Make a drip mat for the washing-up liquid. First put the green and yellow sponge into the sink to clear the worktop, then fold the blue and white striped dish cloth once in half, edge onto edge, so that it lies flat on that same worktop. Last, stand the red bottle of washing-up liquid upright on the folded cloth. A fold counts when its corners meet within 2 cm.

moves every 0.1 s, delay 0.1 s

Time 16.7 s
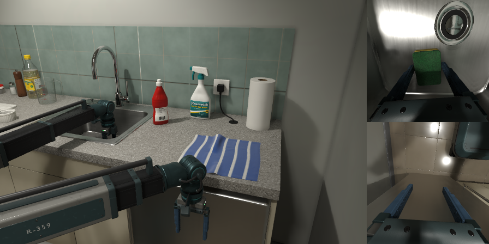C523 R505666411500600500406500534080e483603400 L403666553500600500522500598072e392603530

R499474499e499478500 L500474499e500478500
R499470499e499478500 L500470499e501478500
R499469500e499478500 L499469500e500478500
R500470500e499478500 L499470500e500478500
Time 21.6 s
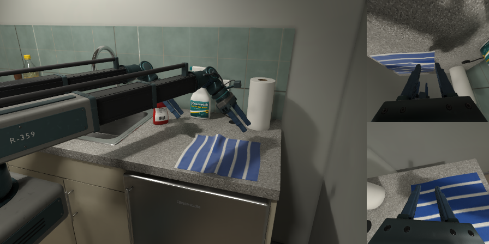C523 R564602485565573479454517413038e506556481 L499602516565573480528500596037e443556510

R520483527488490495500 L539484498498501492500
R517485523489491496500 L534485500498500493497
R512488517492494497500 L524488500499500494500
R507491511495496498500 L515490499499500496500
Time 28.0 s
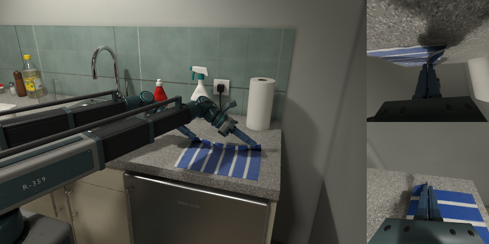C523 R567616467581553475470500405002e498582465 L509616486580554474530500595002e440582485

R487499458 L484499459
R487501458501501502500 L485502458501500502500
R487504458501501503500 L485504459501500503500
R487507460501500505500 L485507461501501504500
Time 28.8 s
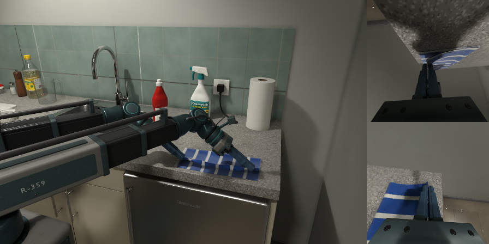C523 R557620435575561476470500405002e490582434 L498621454575562476531499595002e430582455

R498506497501500505500 L498507497501500505500
R498502499
hold
L498498499
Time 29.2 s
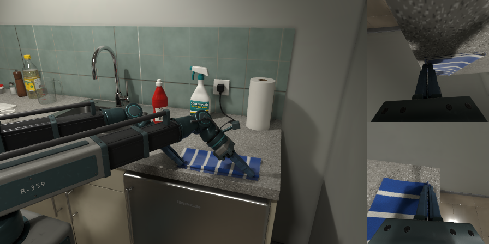C523 R556624433570567477470500405002e492582431 L497624452570568477531500595002e432582452

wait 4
L498498499
hold
L498498499
hold
hold
R499498499500500500513 L499498499500500500513
hold
hold
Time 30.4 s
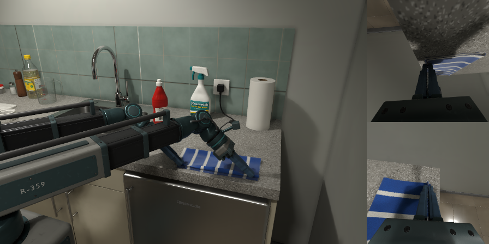C523 R556624432570567477470500405002e492582431 L497624451570568477531500595002e432582452

L498498500
hold
hold
R498498499500500500515 L499498499500500500515
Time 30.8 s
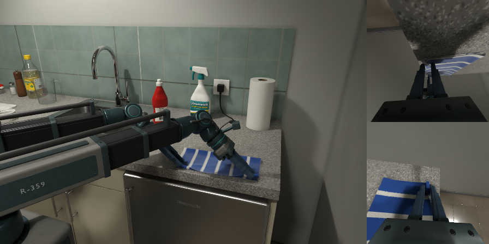C523 R556624432570567477470500405015e492582431 L496624452570567477531500595015e432582452

R498498497 L498499497
R497498495500500500505 L497499494500500500505
R497498491 L496498491
R496498489 L495498489
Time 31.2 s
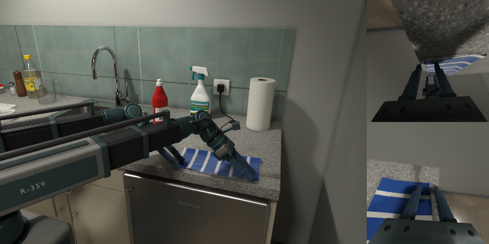C523 R556624431570567477470500405034e492582430 L496624450570568477531500595034e431582451

R496498487 L493498488
R496498486 L493498487
R496498485 L492498487
R496498486 L492499487
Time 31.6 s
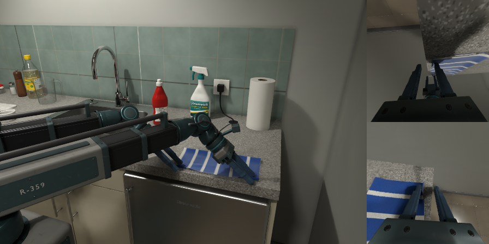C523 R555624426570568477470500405034e491582426 L494624446570568477531500595034e429582447

R497498488 L492499489
R498498490 L494498491
R499498494
hold
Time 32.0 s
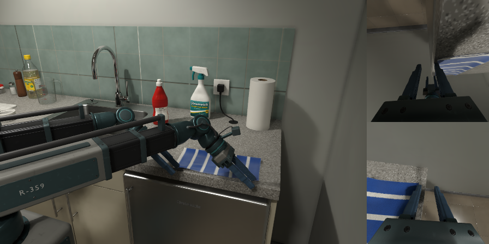C523 R554624421570568477470500405034e489582421 L491624441570568477531500595034e426582443

L499499500
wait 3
R498498499
R497498499
hold
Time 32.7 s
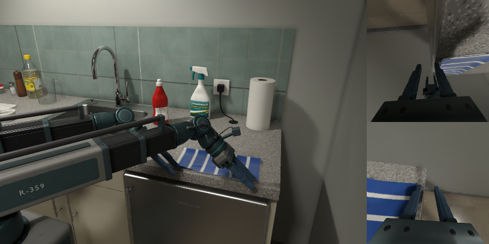C523 R554624421570568477470500405034e489582421 L491624441570568477531500595034e426582443

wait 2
R499497500 L499497499
R499493500e500496500 L499494499e499496499
R499488500e500491500 L498489499e500491500
R498483499e500486500 L498484499e500486500
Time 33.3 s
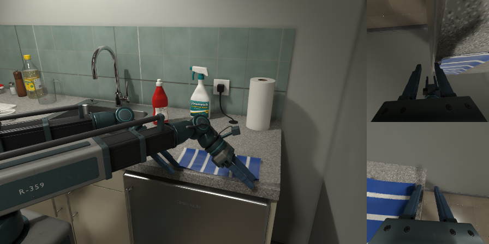C523 R554623421570567477470500405034e489581421 L492623441570568477531500595034e426581443

R498480499e500482500 L498480500e500482500
R499476499e499479500 L499476500e499479500
R499471499e498478500 L499472500e498478500
R499469499e497478501 L499470499e497478500
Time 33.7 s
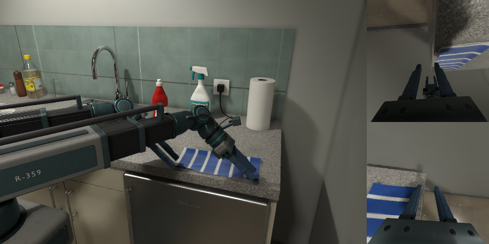C523 R554615421570567477470500405034e489574421 L491615441570567477531500595034e426574443

R498470500501500500500e498478501 L498471499e498478500
R499471500e499478501 L499472499e498478500
R499473500e500478501 L499473500e500478500
R499472499e500478501 L499472500e499478500
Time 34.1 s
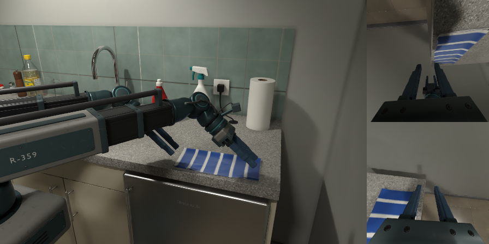C523 R554604421572566477470500405034e488564421 L491604441571566477531500595034e425564443

R499472499e500478501 L499472499e499478500
R498472499e500478501 L498472499e499478500
R498473500e500478501 L498473499e499478500
R499473500e500478501 L499473500e500478500
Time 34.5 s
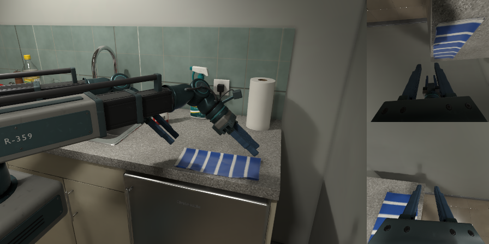C523 R554593421572566477470500405034e488551421 L491593441571566477531500595034e425551443

R499473499e501478501 L499473500e500478500
R499473499e500478500 L499474499e500478500
R498472499e500478501 L498473499e499478500
R498473500e500478501 L498473499e499478500
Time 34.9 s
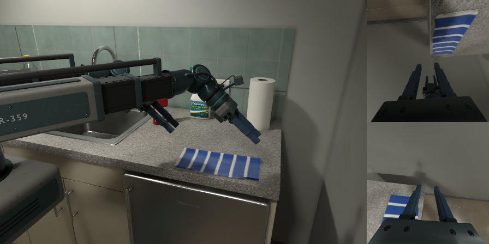C523 R554584421572566477470500405034e488544420 L491584441571566477531500595034e425544443

R499473500e500478501 L498473500e499478500
R499472499e500478501 L499473500e499478500
R499472499e500478501 L499472499e499478500
R498473499e500478501 L499473499e500478500
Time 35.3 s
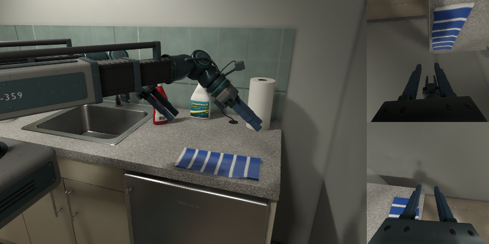C523 R554574421572566477469500405034e488534421 L491574441571566477531500595034e425534443

R498474499e500478501 L498474499e500478500
R498476499e501478501 L498476499e501478500
R499479500e503478501 L498479499e502478499
R499484500e502484501 L499484500e502484500
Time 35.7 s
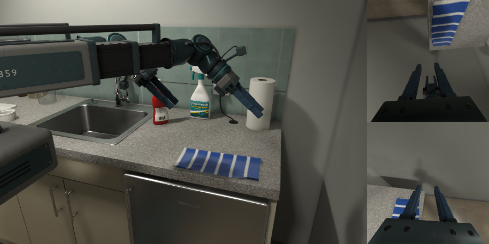C523 R554564421571567477470500405034e488524420 L491565441571567477531500595034e426524443

R499490499e501491501 L499490500e501491500
R498496499
hold
hold
hold
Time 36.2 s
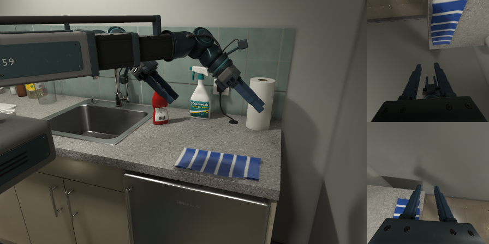C523 R554561421571567478470500405034e489519420 L491562441570568477531500595034e426519443

R499498498 L496501507500498502500
R500498497 L493504516499496504506
R501498495 L489507528497493507500
R501498494 L486510537496490509510
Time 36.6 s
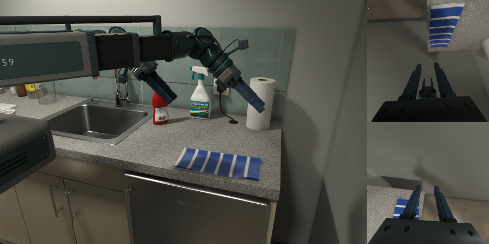C523 R554561420571567478470500405034e489519420 L490563445568570479527503596034e426519445

R501498493 L484511542496488510500
R502498492 L483512543496488511505
R502498492 L482512544496487511500
R501498493 L482511544497486510504
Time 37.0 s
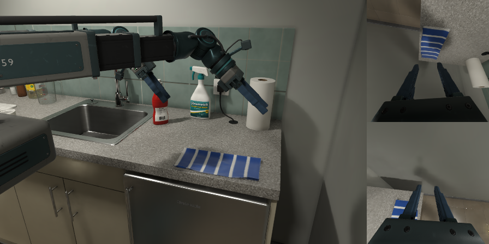C523 R556561417571567478470500405034e490519418 L484569464560579485509512599049e426519456

R501498493 L481510544498486510500
R501498493 L482509543498486510505
R501498493 L482509544498486509500
R502498493 L482508543499486509504
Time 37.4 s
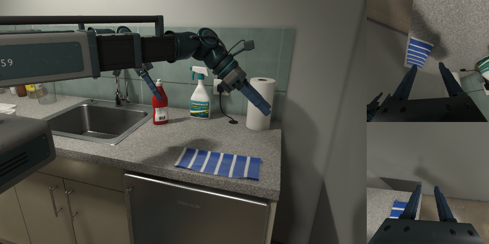C523 R557561414571567478470500405034e491519415 L476573483550586494486516598058e426519469

R502498493 L481507544499485509500
R501498493 L482506544499485508505
R501498493 L482505544500485508500
R502498492 L482505544501484508504
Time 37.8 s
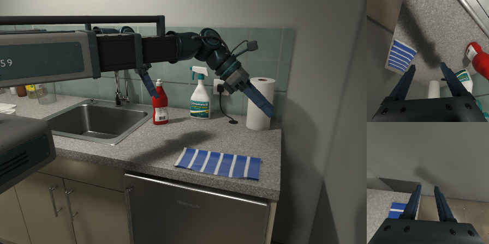C523 R558561412571567478470500405034e492519413 L469577502539592501463514592067e426519482

R502498492 L482504545501484508500
R502498491 L483503545501484507505
R502498491 L484502547502484506500
R503498490 L486501547502485506503
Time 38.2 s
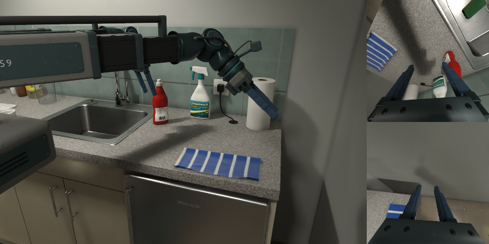C523 R560561408571567478470500405034e493519410 L462579522527596511441508580076e428519495

R503498489 L490500545502486505500
R504498489 L494499540502488504500
R503498490 L498499529502492503500
R502498492 L501498517
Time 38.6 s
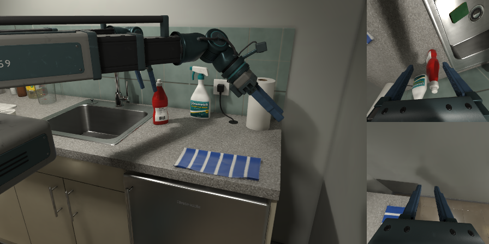C523 R562561404571567478470500405034e495519407 L459580541518597517426502567079e431519509

R500498495 L501498508
hold
hold
hold
hold
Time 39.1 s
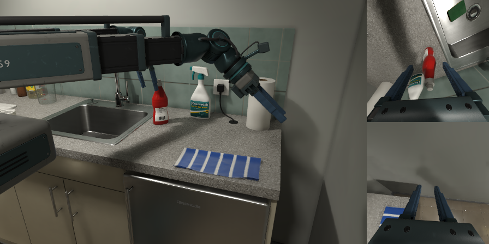C523 R562561403571567478470500405034e495519405 L459580544517597518425500566079e433519513

L504498504500499500500
L508498510500499500495
R499498499 L512498516
L514498518500500500489
L514498517
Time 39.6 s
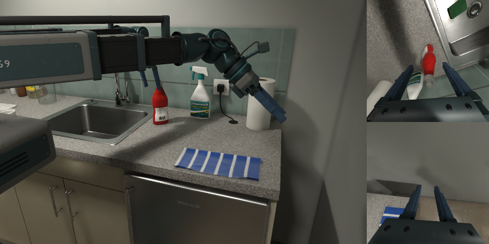C523 R562561403571567478470500405034e495519405 L463580548516597518425500566075e436519517

L512498515
L508498510
L505497506
L502497503
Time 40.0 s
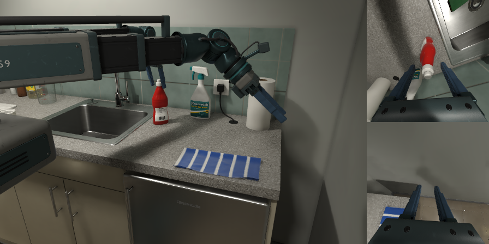C523 R563561403571567478470500405034e495519405 L469580554516597518425500566068e442519524

L500497501500500500497
hold
L498498499
hold
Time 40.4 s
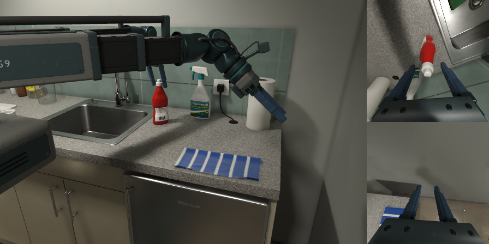C523 R562561403571567478470500405034e495519405 L469580555516597518425500566068e443519525

hold
hold
hold
L499497499500500499460
L499497499500500499460
